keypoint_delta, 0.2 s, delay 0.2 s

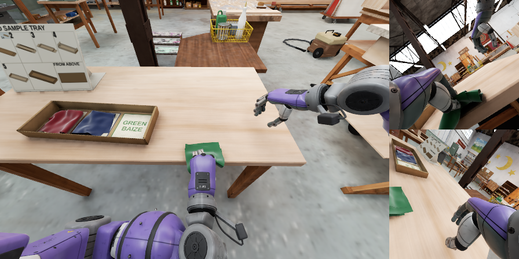R 237 322 304, -8 99 11, -54 -14 83, 40, tips 15 20 124, 21 74 125, 4 75 125, -13 75 122. L 33 388 184, 1 73 69, -1 69 -73, 0, tips 14 -35 125, 21 -51 126, 2 -50 127, -12 -48 122. Base. Camera 1274, 0 78 62, 100 0 0

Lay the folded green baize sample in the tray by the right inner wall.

R500500500502501496497500504t500500500i500500500m500500500r500500500 L500466538499516477499525473t505463482i497522489m503513493r500501500 B500500500
